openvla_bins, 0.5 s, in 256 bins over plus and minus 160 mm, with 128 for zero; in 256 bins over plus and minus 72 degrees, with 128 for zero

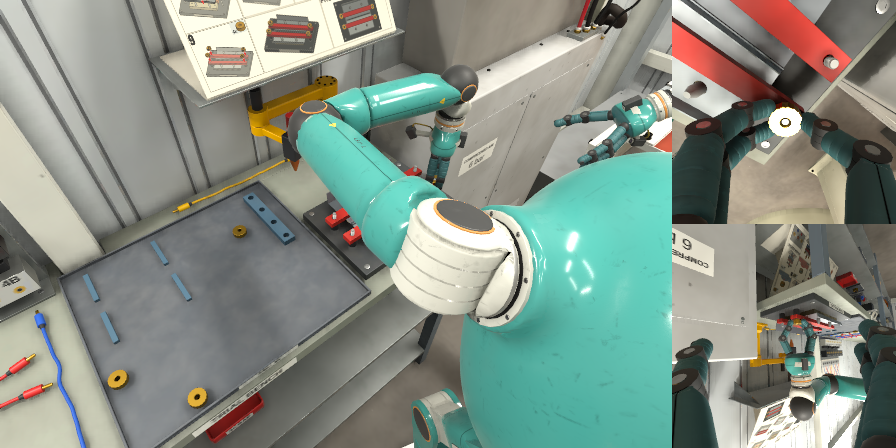R 525 -182 883, -83 36 42, -2 74 -67, 126, tips 0 -75 146, 12 74 147, -12 74 147. L 229 -105 924, 0 67 75, 31 -71 63, 20, tips 0 22 145, 12 -15 146, -12 -15 147. Base. Camera 683, 0 -67 -74

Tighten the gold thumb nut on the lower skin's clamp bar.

128 128 128 128 128 128 255 128 128 128 128 128 128 128 128 128 129 128 128 128 138 139 10 128 126 126 128 131 127 128 129 127 128 128 128
